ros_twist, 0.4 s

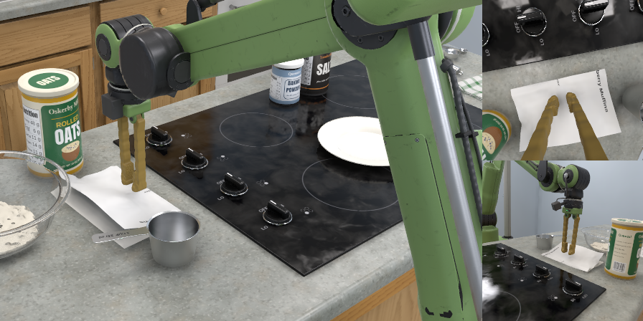R 786 -16 47, -2 -1 -100, -100 -2 2, 15. Camera -144 594 732, 63 -59 -50, -66 -75 5

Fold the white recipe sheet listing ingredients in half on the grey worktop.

twist: {linear: {x: -0.003, y: 0.002, z: -0.055}, angular: {x: 0.00, y: 0.00, z: 0.00}}
gripper: {position: 0.009}
